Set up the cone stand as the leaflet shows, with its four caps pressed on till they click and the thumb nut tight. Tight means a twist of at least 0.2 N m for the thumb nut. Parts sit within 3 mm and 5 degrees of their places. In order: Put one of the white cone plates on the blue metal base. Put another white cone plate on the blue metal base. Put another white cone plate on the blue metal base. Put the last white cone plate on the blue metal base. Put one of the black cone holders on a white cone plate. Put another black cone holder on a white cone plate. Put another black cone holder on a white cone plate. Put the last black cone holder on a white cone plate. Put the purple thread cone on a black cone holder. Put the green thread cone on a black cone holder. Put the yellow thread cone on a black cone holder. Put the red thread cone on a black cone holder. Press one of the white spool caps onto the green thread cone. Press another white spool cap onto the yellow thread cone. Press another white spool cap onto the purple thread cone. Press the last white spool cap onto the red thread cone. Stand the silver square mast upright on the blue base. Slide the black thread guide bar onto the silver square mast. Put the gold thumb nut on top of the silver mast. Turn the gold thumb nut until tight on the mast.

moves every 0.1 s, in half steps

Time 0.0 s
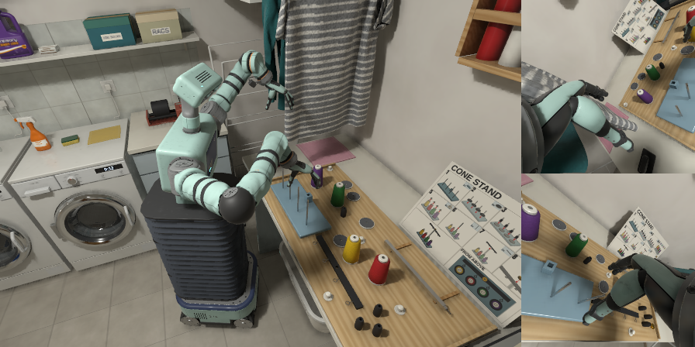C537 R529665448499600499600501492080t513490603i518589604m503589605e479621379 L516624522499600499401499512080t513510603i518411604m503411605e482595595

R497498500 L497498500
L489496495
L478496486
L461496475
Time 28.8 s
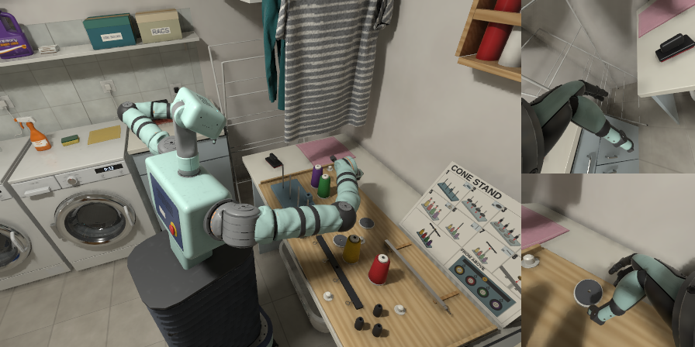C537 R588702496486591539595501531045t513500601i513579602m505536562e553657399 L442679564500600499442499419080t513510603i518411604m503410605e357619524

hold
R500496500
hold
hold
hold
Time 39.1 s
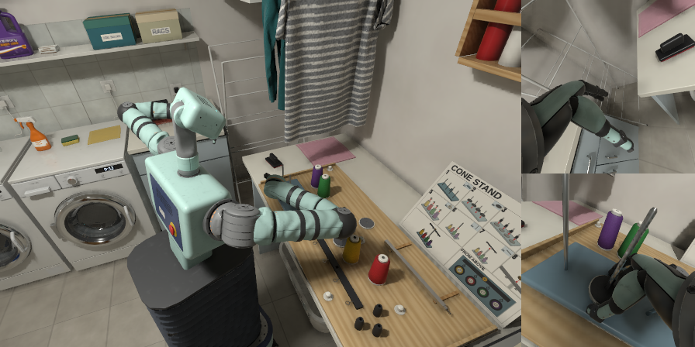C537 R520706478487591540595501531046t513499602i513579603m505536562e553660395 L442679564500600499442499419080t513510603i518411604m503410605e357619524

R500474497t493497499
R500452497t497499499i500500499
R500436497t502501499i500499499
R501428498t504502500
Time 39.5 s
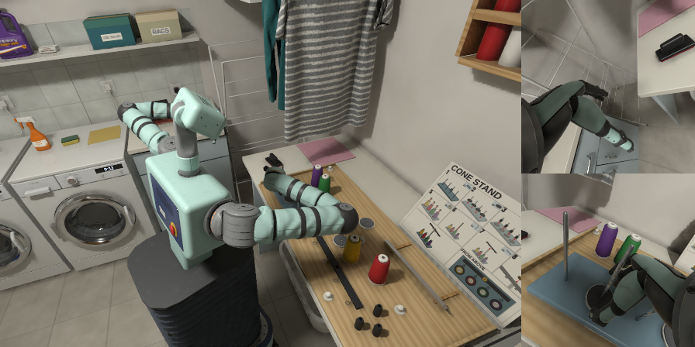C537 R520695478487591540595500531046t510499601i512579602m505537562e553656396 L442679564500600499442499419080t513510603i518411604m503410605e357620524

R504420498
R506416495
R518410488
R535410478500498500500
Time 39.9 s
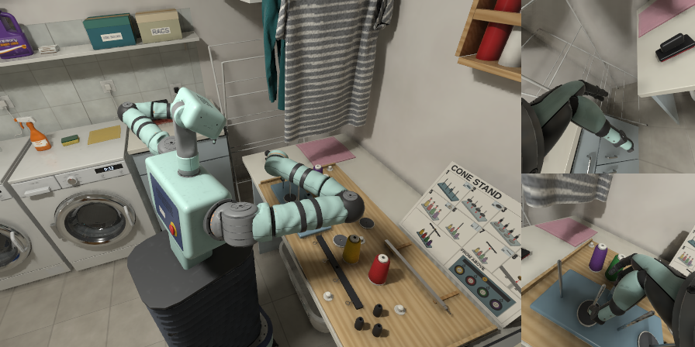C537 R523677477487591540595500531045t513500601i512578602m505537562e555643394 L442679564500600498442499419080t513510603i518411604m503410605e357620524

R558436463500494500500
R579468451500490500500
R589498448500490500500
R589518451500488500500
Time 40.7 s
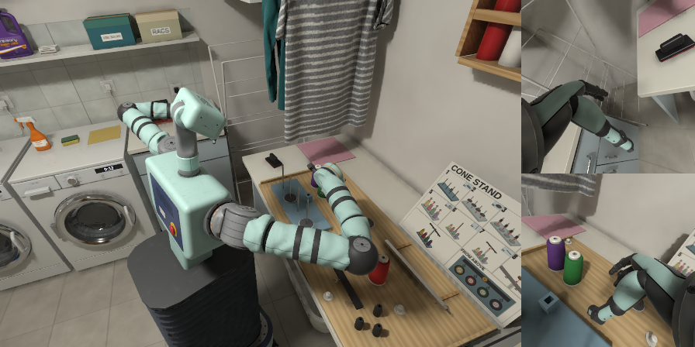C537 R559681456480591536588501548045t513500601i512578602m505537562e552645355 L442679564500600499442499419080t513510603i518411604m503410605e357620524

R582546451500486500500
R581546455500488500500
R582544458501488498500
R582544458501488498500
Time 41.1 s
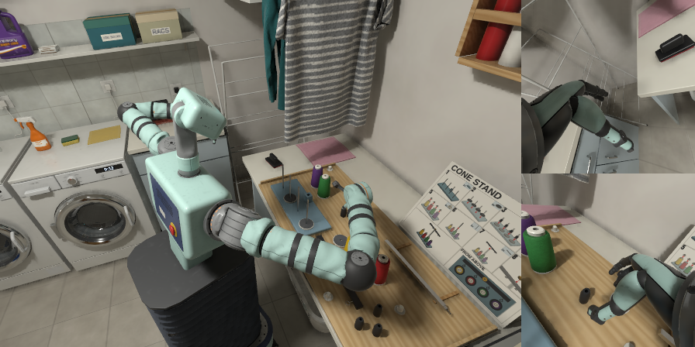C537 R578692446476591534583501556045t513500601i512578602m505537562e548648347 L442679564500600499442499419080t513510603i518411604m503410605e357620524

R580544457500490500500
R575542458498490499500
R560534464500492497500
R545522475
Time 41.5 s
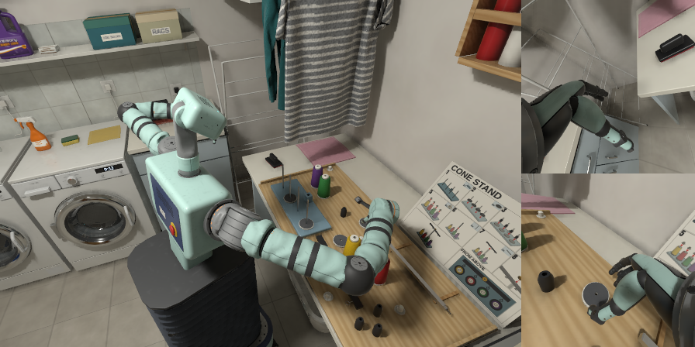C537 R592700438473591533579501561045t513500601i512578602m505537562e548653347 L442679564500600499442499419080t513510603i518411604m503410605e357620524

R522510486
hold
hold
R497496500
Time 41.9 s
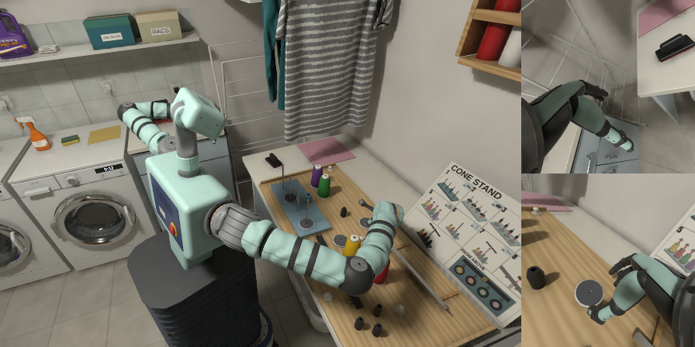C537 R595702437474591533579501561045t513500601i512578602m505537562e548654348 L442679564500600499442499419080t513510603i518411604m503410605e357620524

hold
hold
R500498500
R499496502
hold
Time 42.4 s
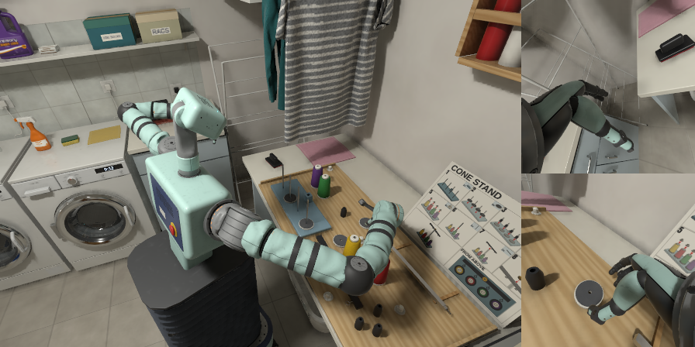C537 R595702437474591533579501561045t513500601i512578602m505537562e548654348 L442679564500600499442499419080t513510603i518411604m503410605e357620524

hold
hold
R495512504
R490524507
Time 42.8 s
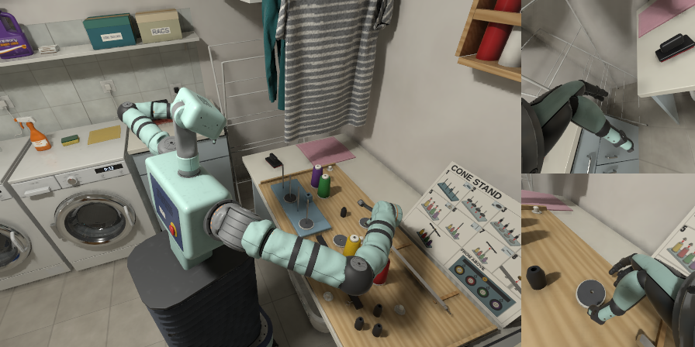C537 R595703438474591533579501561045t513500601i512578602m505537562e548655348 L442679564500600499442499419080t513510603i518411604m503410605e357620524

R489530509
R489532512
R490526510
R493518507
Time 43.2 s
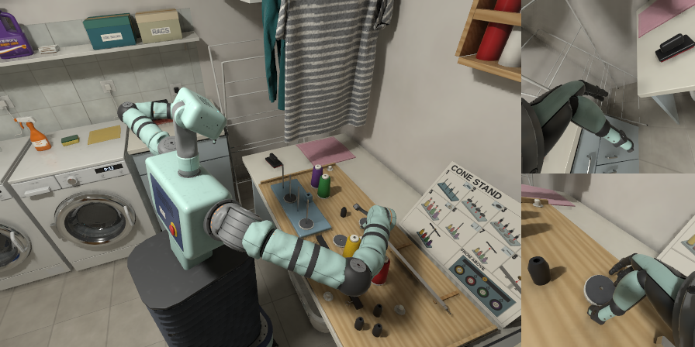C537 R593711440474591533579501561045t513500601i512578602m505537562e548659350 L442679564500600499442499419080t513510603i518411604m503410605e357620524

R495508504
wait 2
R498500499t499500500
R498502499t500502498i501497497
R497504500t500505494i500495494
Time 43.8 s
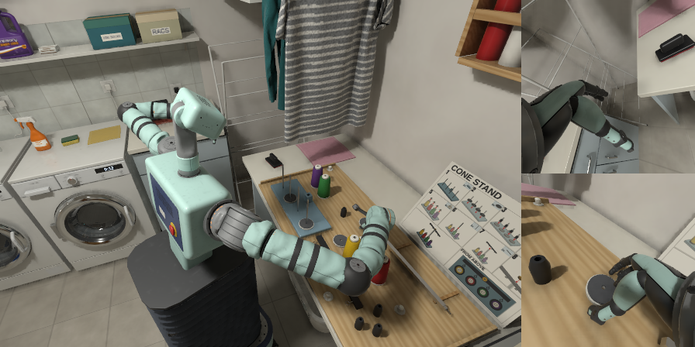C537 R592711441474591532579501561044t513500601i513577601m505537562e548659351 L442679564500600499442499419080t513510603i518411604m503410605e357620524

R497508500t500506494
R497506500t500506494i500496494
R498502499t499505495i500496495
Rt499505496i500495496
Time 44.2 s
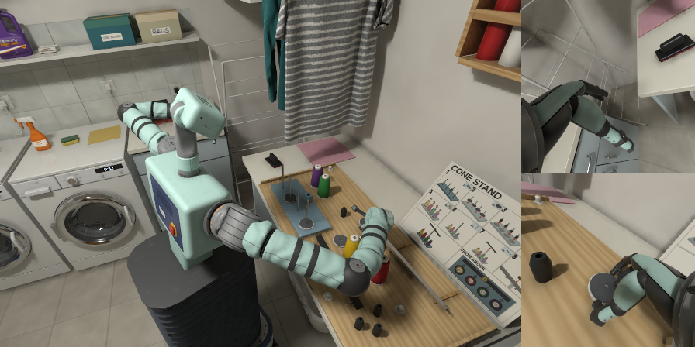C537 R592713441474591532579501561035t514507593i513572593m505537562e548660351 L442679564500600499442499419080t513510603i518411604m503410605e357620524

Rt499503501i500497501
Rt500507502i501492501m500500498
Rt500502503i501496502
Rt500504499i501495498m500500498
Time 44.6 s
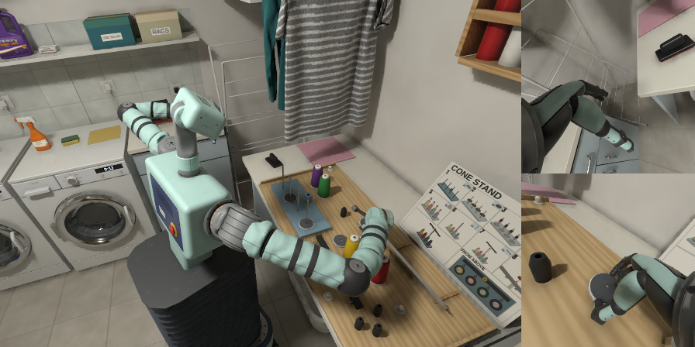C537 R592712441474591533579500561032t513508594i513570594m505537561e548660351 L442679564500600499442499419080t513510603i518411604m503410605e357620524

R498496499
R498492499m500500499
R498482499
R498472499t500505499i500495499
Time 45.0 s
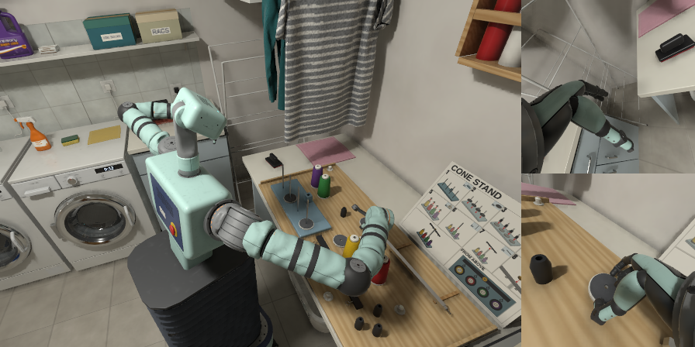C537 R592711441474591533579501561032t513508593i513569592m505537559e548659350 L442679564500600499442499419080t513510603i518411604m503410605e357620524

R493462503
R488456506t500507499i500494499m500500499
R481452513
R472452519500502500500t500508498i501492498m500500498
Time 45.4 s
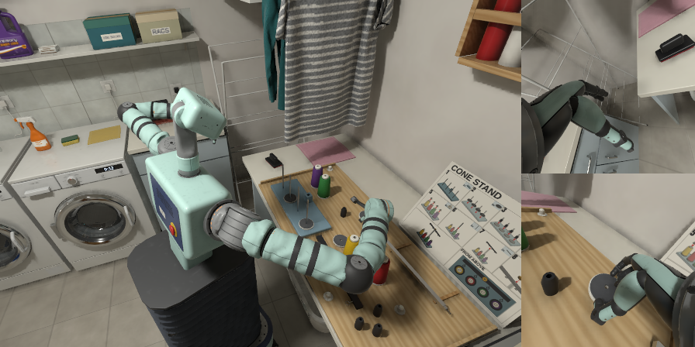C537 R591703442474591533579500561032t513508593i513569592m505537559e549655350 L442679564500600499442499419080t513510603i518411604m503410605e357620524

R464454523500504500500
R461458524500504500500t500510499i501491498
R457462526500504500500
R454466526500506500500t500511498i502490497m500500499
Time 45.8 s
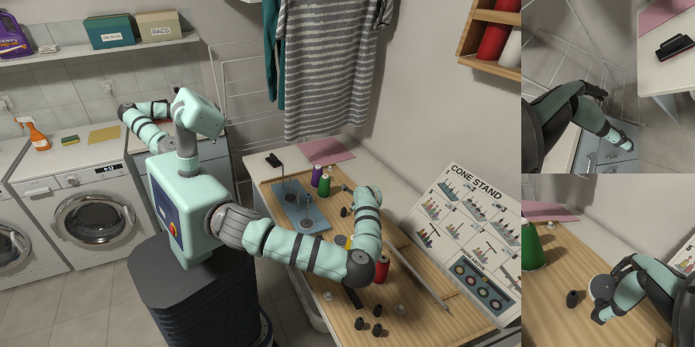C537 R581693449476591533581500559032t513509593i513569592m505537557e550650350 L442679564500600499442499419080t513510603i518411604m503410605e357620524

R453468528502506501500
R455472529502506501500t501513498i502488497m500501498
R455474529500506500500
R453472531500506500500t500514497i501487496
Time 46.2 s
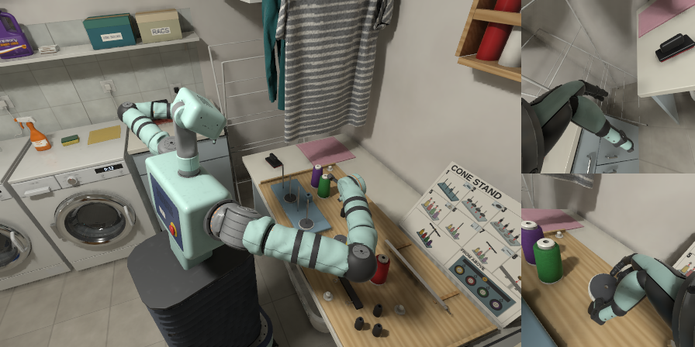C537 R572687456477591535584500554032t513509593i513569592m505537555e551649353 L442679564500600499442499419080t513510603i518411604m503410605e357620524

R453474531500506500500
R453476528500506500500t500515497i502485496m500500499
R453474528500506500500
R452474529499506502500t500517496i502484495m500500499
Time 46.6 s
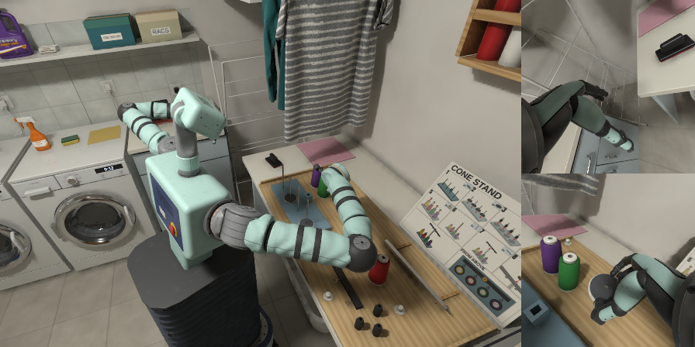C537 R562682463479591536587500550032t513509593i513569592m505538554e553648360 L442679564500600499442499419080t513510603i518411604m503410605e357620524

R451476531499506502500
R451478531500506500500
R450478528500506500500
R450476528502506501500
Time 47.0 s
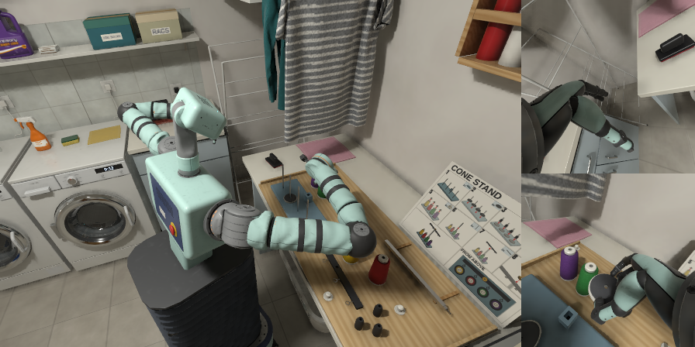C537 R551678470481591536589501545032t513509593i513569592m505538554e555647370 L442679564500600499442499419080t513510603i518411604m503410605e357620524

R452478529502506501500t501517496i503483495m500500499
R452482529500508500500
R452480529500508500500
R452480532500506500500
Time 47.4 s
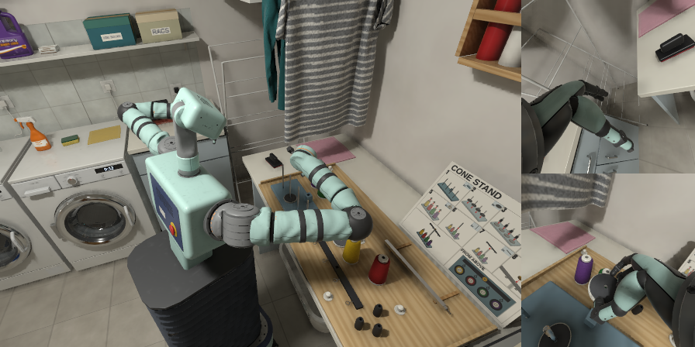C537 R540674478483591538592501540032t514509593i513569592m505538553e556644382 L442679564500600499442499419080t513510603i518411604m503410605e357620524

R451482531500506500500
R452482529500506500500
R452482529500504500500
R452482529500504500500
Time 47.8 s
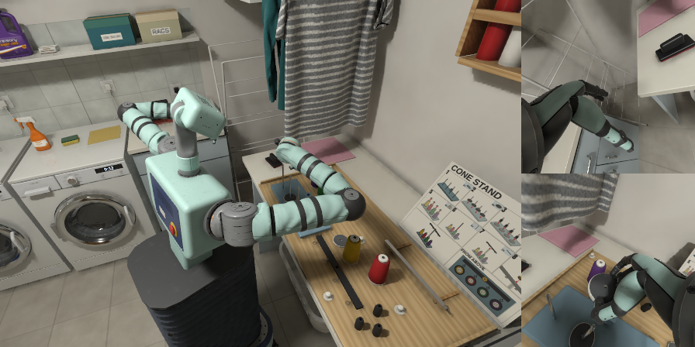C537 R530670485484591539593501536032t514509593i513569592m505538553e555640395 L442679564500600499442499419080t513510603i518411604m503410605e357620524

R451486531500506500500
R450488533500506500500
R451492531
R455502529500504500500
